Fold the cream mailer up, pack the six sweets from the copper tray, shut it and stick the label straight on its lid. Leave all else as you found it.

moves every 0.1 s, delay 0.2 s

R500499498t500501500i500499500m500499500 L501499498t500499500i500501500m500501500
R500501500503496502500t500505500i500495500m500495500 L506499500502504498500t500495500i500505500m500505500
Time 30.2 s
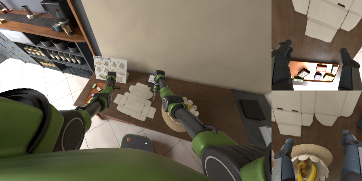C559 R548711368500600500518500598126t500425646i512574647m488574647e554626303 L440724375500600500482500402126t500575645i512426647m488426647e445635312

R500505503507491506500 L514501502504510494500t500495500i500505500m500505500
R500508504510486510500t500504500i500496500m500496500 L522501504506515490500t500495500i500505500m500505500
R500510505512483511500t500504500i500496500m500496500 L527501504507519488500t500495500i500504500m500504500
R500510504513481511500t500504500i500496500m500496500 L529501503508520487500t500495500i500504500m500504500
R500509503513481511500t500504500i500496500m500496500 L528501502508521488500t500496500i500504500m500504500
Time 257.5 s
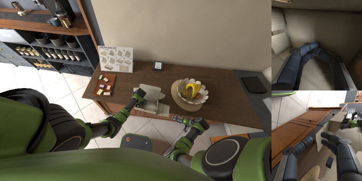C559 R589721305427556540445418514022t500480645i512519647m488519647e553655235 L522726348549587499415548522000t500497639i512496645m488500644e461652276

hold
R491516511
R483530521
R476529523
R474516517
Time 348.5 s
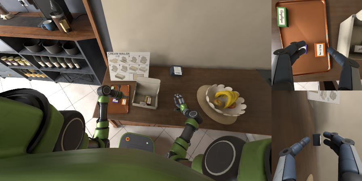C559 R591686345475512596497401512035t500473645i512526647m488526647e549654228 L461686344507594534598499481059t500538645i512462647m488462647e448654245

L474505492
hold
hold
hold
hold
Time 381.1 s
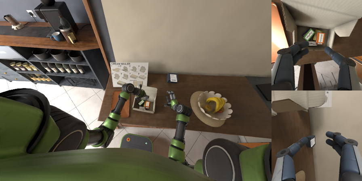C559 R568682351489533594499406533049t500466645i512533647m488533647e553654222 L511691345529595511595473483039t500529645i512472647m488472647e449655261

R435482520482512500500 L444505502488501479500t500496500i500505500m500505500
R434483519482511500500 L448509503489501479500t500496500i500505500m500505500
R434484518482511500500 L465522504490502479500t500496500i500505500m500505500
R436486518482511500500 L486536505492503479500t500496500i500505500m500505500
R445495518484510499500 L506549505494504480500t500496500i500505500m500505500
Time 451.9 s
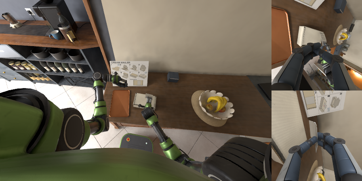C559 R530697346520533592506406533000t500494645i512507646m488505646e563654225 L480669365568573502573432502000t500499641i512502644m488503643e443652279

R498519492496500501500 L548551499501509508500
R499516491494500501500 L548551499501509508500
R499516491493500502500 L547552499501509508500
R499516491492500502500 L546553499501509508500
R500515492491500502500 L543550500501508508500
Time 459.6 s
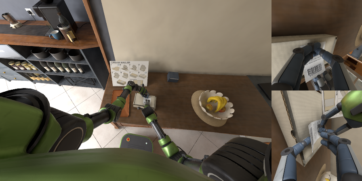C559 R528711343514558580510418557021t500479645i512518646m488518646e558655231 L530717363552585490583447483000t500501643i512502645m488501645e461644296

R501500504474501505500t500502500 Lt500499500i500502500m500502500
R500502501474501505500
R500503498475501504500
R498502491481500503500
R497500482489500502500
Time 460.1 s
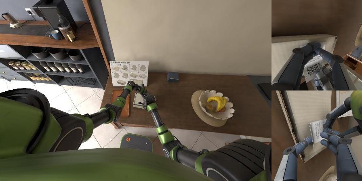C559 R528712344511581558515441579019t500481646i512518646m488518646e554655242 L530717363552585490583447483000t500501643i512502645m488502645e461645296

R493500469501500500500
R491501459512500498500
R490510454519500496500t500499499
R491520456523500495500 Lt500504502i500495501m500493501
R494530466524500496500t500497500 Lt500499500i500502499m500500499
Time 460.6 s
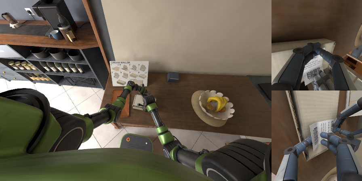C559 R526713335510584553516446582017t500484645i512518646m488518646e554655242 L530717362552585489583447484000t500502643i512502646m488503645e461645295

R496535478523499496500t500495501 Lm500501500
R500534492517499497500t500487505 Lt500499500
R502529502511499498500t500476509
R503522506t500465514 Lt500505502i500495501m500494501
Rt500457517 Lt500504502m500494501
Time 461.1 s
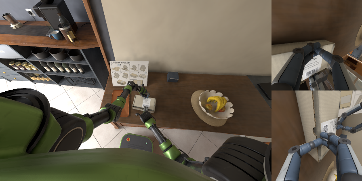C559 R524721328515562577512422561000t500508631i512518646m488518646e563654226 L530717363552585490583447483000t500501643i512501646m488502645e461644298

Rt500449519 Li500495501
Rt500443519 Lt500502501i500498500m500497501
Rt500439519m500501501 Lt500502501i500499500m500498501
R502517503 Lt500498499i500506498m500504499
Lt500500501i500504499m500503500
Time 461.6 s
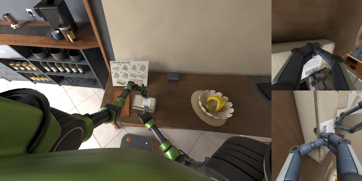C559 R524721329514560579512420559000t500508631i512518646m488518647e563654226 L530717364552585490583447483000t500500643i512499645m488500645e461644298

Rm500499500
hold
Li500503499
Lt500500499
Rt500441516
Lt500499500
Lt500504502i500495501m500494501
Lt500498499i500502498m500501499
Lt500504502i500496501m500495501
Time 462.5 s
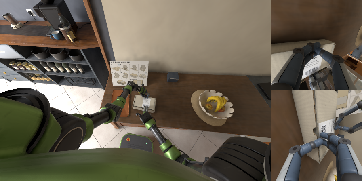C559 R524721330514560579512420559000t500507632i512518646m488518647e563654226 L530717364552585490583447483000t500500643i512499646m488500645e461644298

Lt500503502i500497501m500496501
Lm500497501
Lt500502501i500498500
Lt500499500i500504499m500503500
Lt500503502i500498501m500497502
Lt500504502m500496501
Lt500505502i500496501m500495501
hold
Lt500504502i500498501m500496502
Lt500503501i500499500m500497501
hold
Lm500498501
Lt500501501i500500499m500499501
Lt500499500i500501499m500500501
Lm500501500
R501517501 Lt500501501m500499500
R501509500 Li500501500
R500501499 Lt500494497i500509497m500508497
R500498498 Lt500498499i500506499m500505499
R499499497 Lt500501500i500504499m500503500
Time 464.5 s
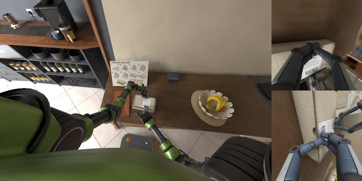C559 R524719330514560579512420559000t500504635i512518646m488518647e563654226 L530717363552585490583447483000t500500643i512499645m488500645e461645298

L499501501500499500500i500503499
R499507497 Lt500499500
R500510498 L500501500t500504502i500495501m500494501
hold
Lt500504502
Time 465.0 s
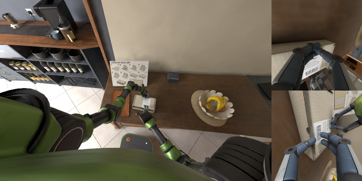C559 R524715328515561578512421560011t500489642i512518646m488518647e564654225 L530717363552585490583447484000t500502643i512501646m488502645e461645297

R500512498 Lt500502501i500498500m500496501
Lt500499500i500504499m500502500
hold
hold
Lm500502500
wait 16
R499507495 L499496495500501500500
R497502490499501500500 L498491489
R494504477498502500500 L497492483500502500500
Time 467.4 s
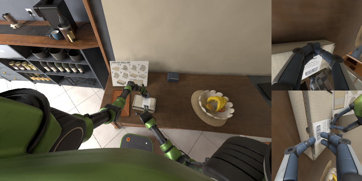C559 R524715328515561578512421560012t500488642i512518646m488518647e564654224 L530717363552585490583447484000t500501643i512501646m488502645e461645297

R491511466 L496497480500502500500
R492525467498502500500 L496505483
R494531480t500504500 L498509489t500504502i500495501m500494501
R498533495500501500500t500525498
R501531506t500526497 Lm500495501
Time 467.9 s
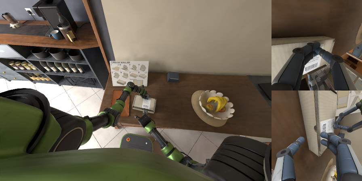C559 R522719319517562576513422561049t500452648i512518646m488518647e568653221 L529715357551585489583447482000t500501643i512501646m488501646e459648289

R502521512t500516497 L500503499t500503502i500497501m500497501
R503511512 Lt500502501i500498500m500498500
R503504508 Li500498501
Rm500501500 Lt500502501i500498501m500498501
R501500502i500501501 Lt500501501i500499501m500499501
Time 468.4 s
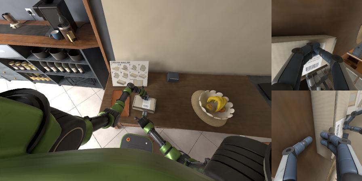C559 R522728321517562576513422561020t500480646i512517646m488517647e565654224 L529717356552585489583447482000t500500643i512500645m488500645e459648289

Ri500502501m500502500
Lt500502501i500498501
Lt500503502i500497501m500498501
Rm500503500
Lt500502501
Ri500502501 Lt500496498i500507498m500507498
R500498500 Lt500504502i500497501m500497501
R500491497500500500500m500503501 Lt500499500i500503500m500503500
R500487496501500500500i500502500 Lt500499500
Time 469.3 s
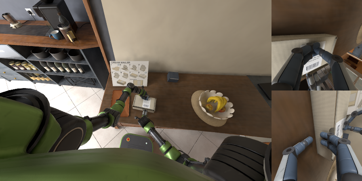C559 R522728322517562577513422561020t500481646i512518647m488517646e565654225 L529717357552585489583447482000t500500643i512501645m488501645e459648290

R500488499 Lm500503499
R501493502i500500499m500499500
R502497506
R502499507i500499500
R502500506
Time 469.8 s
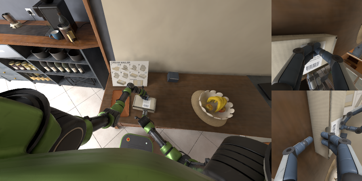C559 R522725322517562577513421560020t500481646i512518646m488518646e566653224 L529717357552585489583447482000t500501644i512502646m488502646e459648289

Li500502499
Ri500503501
Rm500503501
Ri500504502
Rm500504502
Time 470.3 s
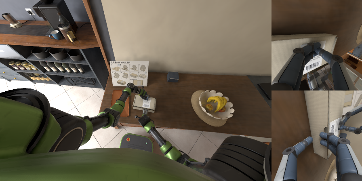C559 R523725323517561577513421560018t500481646i512516646m488516646e565654224 L529717357552585490583447482000t500501644i512502646m488502646e459648290

Ri500504502
Ri500504502
Ri500504501m500504501
Ri500504501
Ri500505501m500504501 L499502492
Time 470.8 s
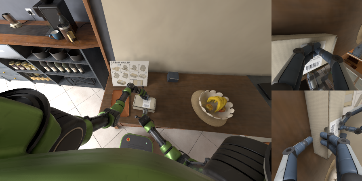C559 R523725323517561577513421560019t500481646i512517647m488517647e565654224 L529717357552585490583447482000t500501644i512502646m488502646e459648290

L497502485
Rm500504501 L496503478
L495503475
L494503473
L494502473
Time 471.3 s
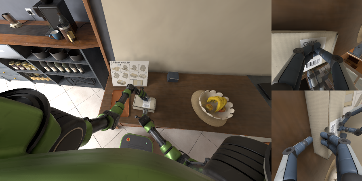C559 R523725323517561577513421560020t500481646i512518647m488518647e565654224 L528717352552585490583447482000t500501644i512502646m488502646e457650284

L494502474
L495502474
L496502475
L496501476
L498497482
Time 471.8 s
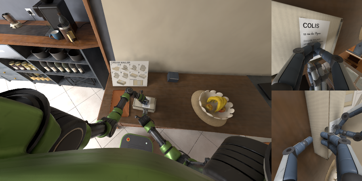C559 R523725323517562577513421560020t500481646i512518647m488518647e565654224 L526717342552585490583447482000t500501644i512502646m488502646e454653274

L501491490
Rm500503500 L509489509t500504502i500494501m500494501
Ri500502500m500501500 L518491528
Rm500499500 L524495543
Ri500501500m500498500 L527498547
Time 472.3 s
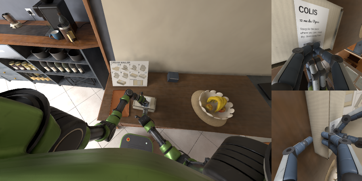C559 R523725324517561577513421560023t500481646i512520647m488521647e565654224 L528715341551585489583447482000t500500644i512499646m488499646e454653273

Ri500500499 L522503539t500504502i500498501m500498501
Rm500498500 L514507525
Ri500499500 L505508506
L499505490t500505502m500497501
L496503479i500497501
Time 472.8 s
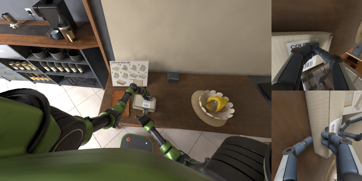C559 R523725323517562577513421560021t500481646i512520646m488519647e565654223 L535716354552585489583447482000t500500643i512498646m488499646e461648288

Ri500499500 L494503474t500505502
Ri500499500 L494503473t500504502i500497501m500498501
L494503472t500503501i500498500m500499500
L494502472t500502501
L494502472t500501500i500499500m500499500
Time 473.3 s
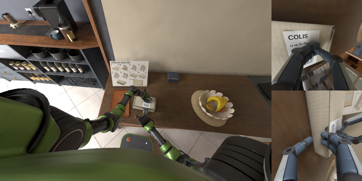C559 R523725323517561577513421560021t500481646i512519647m488518647e565654224 L534717348552585490583447482000t500500643i512500645m488499646e459650283

L494502472t500498499i500502500m500502499
L493502472t500497498i500503499m500503498
L491501479t500496498i500504498m500504498
L488498489i500504499
L485496498t500488493i500513494m500513494
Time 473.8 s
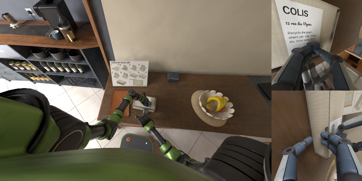C559 R523725323517561577513421560020t500481646i512518647m488518647e565654224 L532718337552585490583447482000t500500642i512501645m488500645e454653271

L484495502t500496499i500503499m500503499
L485494507t500500501i500500499m500499500
L486494511t500503502i500497501m500497501
L489494525t500504502i500497501m500497501
L491495538t500502501i500499500m500499500
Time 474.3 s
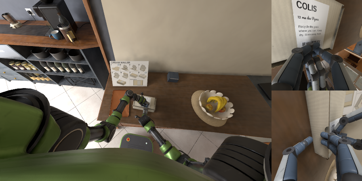C559 R523725323517561577513421560020t500481646i512518647m488518647e565654224 L526716337552585489583447482000t500500643i512499645m488500645e453654269

L493496548
L494498549t500501501i500501500m500501500
L496503539t500499500i500502499m500502499
L498507525t500501500i500501499m500501499
L498508506t500506502i500497501m500497501
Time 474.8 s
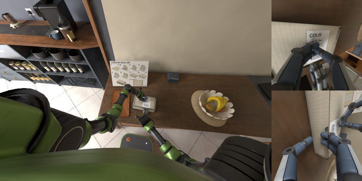C559 R523725323517562577513421560020t500481646i512518647m488518647e565654224 L523715355552585489583447482000t500499643i512499646m488499645e456649285

L497506490t500502501i500500499m500499500
L496504480t500493496i500506497m500506497
L495503475t500492496i500506497m500507497
L495503473t500491495i500508497m500508496
L495503473t500482489i500518492m500518491
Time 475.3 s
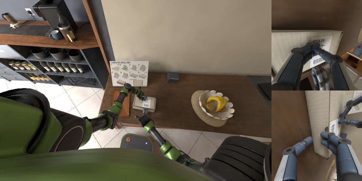C559 R523725323517561577513421560020t500481646i512518647m488518647e565654224 L522717354552585489583447482000t500499642i512500644m488500645e456649286

L495503472t500486491i500515493m500515493
L494503472t500490494i500512495m500511495
R500499499 L494503471t500493497i500507497m500507497
L495502472t500497499i500504499m500504499
L496496477t500499500i500502499m500501500
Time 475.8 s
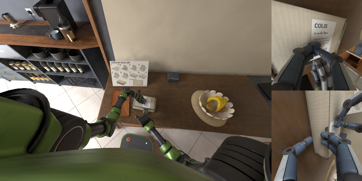C559 R523725323517561577513421560020t500481646i512518647m488518647e565654224 L520717344552585490583447482000t500500643i512502645m488502645e453653274

L498489485
L499487492t500504502i500494501m500494501
L500489497
L500495498
Lt500504502m500497501
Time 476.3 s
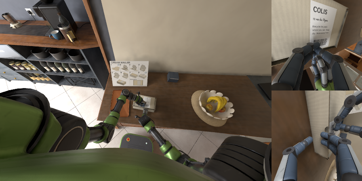C559 R523725323517561577513421560020t500481646i512518647m488518647e565654224 L519715338551585489583447482000t500501643i512499646m488500646e451654268

Lt500503501i500499500m500498500
hold
Lt500502501m500499500
Lt500500501i500501499m500501499
Lt500499500i500502499m500502499
Lt500501500m500501500
Lt500502501i500501500m500500501
Lt500501500i500501499m500501499
Lm500501499
hold
Lt500496498i500505498m500504498
Lt500494497i500506497m500506497
Lt500494497i500506497
Lm500505498
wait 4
Lt500494497m500506497
Li500506497
Lt500493497
Li500507497
Lt500495497i500506497m500505497
Lt500497499i500504499m500503499
hold
Lt500496498i500505498m500504498
Lt500504502i500498501m500498501
Lt500505502i500497501m500497501
Lt500503501i500499500m500498500
Lt500502501m500499500
Lt500497498i500504497m500504498
Lt500493496i500507496m500507497
Lt500492495i500508496m500508496
Lt500490494i500510495m500509495
Lt500490494m500509495
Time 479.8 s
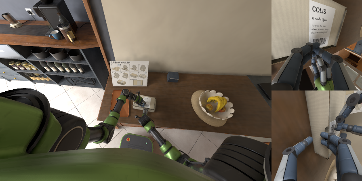C559 R523725323517561577513421560020t500481646i512518647m488518647e565654224 L519714338552585489583447482000t500499643i512499646m488500645e451654267

Lt500489494i500510495m500510495
Lt500488493i500510495m500510495
Lt500489494
Lt500490495i500509496m500508496
hold
Lt500493496i500506497m500506497
Lt500497499i500503499m500503499
hold
Lt500498499m500502499
Lt500503501i500499500m500498500
Lm500498501
Lt500497499i500503498m500503499
Lt500492496i500507496m500507497
Lt500495497i500506497m500506497
Lt500499499i500503499m500502499
Lt500497498i500504498m500503498
Lt500494497i500506497m500506497
Lt500492496i500508496m500507496
Lt500491495i500508496m500508496
Lt500492496m500507497
Lt500493496i500507497
Lt500494497i500506497m500506497
Lt500495498i500505498m500504498
Lt500496498i500504498
Lt500497498i500503498m500503498
Lt500498499i500503499m500502499
Lt500495498i500505498m500504498
Lt500492495i500508496m500507496
Lt500496498i500504498m500504498
hold
R501496495t500495500i500505500m500506499 L497495500m500503498
R503484484502500500500t500486500i500514500m500514499 L487481502500499499500t500509502i500491501m500491501
R510472474504499500500t500481500i500519500m500519500 L474469507500498498500t500523503i500477502m500477502
R523463473508499499500 L462465513499495496500t500535503i500464501m500464502
R536462480511499498500 L453468519499493493500t500532504
R546464489513500497500i500503500 L448474522499491491500t500521500i500481500m500481500
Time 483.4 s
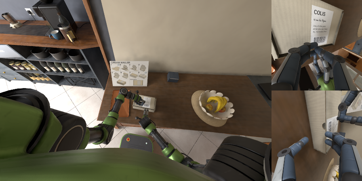C559 R524720318517560578513420558050t500466646i512533647m488533647e568653220 L514708339553584490583446483006t500511644i512488646m488488646e450654266

R552468496513500497500 L445477524499490490500t500510500
R556471500512500497500 L444480525499490490500
R557475500511500497500 L449482522499491491500
R558477500510501497500 L464488515
R552480500509501498500
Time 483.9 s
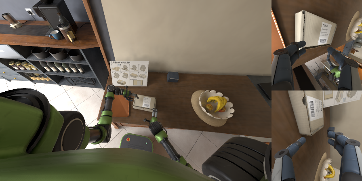C559 R543706316517546587510411545060t500461646i512538647m488538647e575647203 L494698349564577496577436494059t500539646i512462647m488463647e447654266

R537486500
R520493499504500499500
hold
R502500499
L500499500500499500500
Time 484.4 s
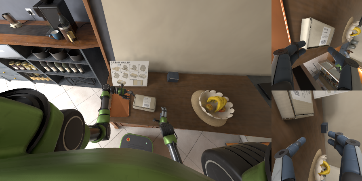C559 R560700317518538591508407537060t500461646i512538647m488538647e563642190 L487696352567574498574433497059t500539646i512462647m488462647e446654269

L500499499
hold
L500500499500500500500
hold
hold
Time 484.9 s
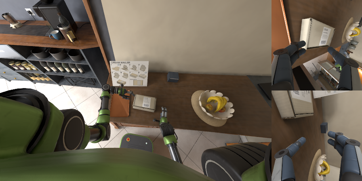C559 R560700316519537591508407537060t500461646i512538647m488538647e563642189 L487696352567574498574433498059t500539646i512462647m488462647e446654268

L500499499
hold
hold
hold
hold
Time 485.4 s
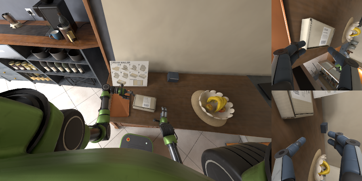C559 R560700316519537591508407537060t500461646i512538647m488538647e563642189 L487696352567574498574433498059t500539646i512462647m488462647e446654268

hold
hold
hold
hold
hold
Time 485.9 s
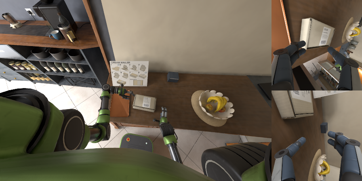C559 R560700316519537591508407537060t500461646i512538647m488538647e563642189 L487696352567574498574433498059t500539646i512462647m488462647e446654268

done
